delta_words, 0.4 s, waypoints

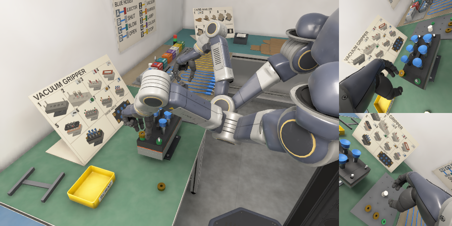R 67 418 864, -1 100 0, -98 -1 20, 32, tips 15 23 124, 24 70 125, 7 70 126, -10 40 66, -21 39 60. L -83 439 525, 0 100 -1, 56 -1 -83, 37, tips 15 -21 124, 24 -72 125, 6 -72 126, -10 -40 66, -21 -39 60. Base. Camera 1411, 0 57 82, 100 0 0

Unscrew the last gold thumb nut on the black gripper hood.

R right 0 tipaway 0 close 1t499501500i500500500m500500500r500500500l500500500 L left 8 down 8 away 33 cw 7 open 1t500500500m500500500r500500500l499500500 B500500500
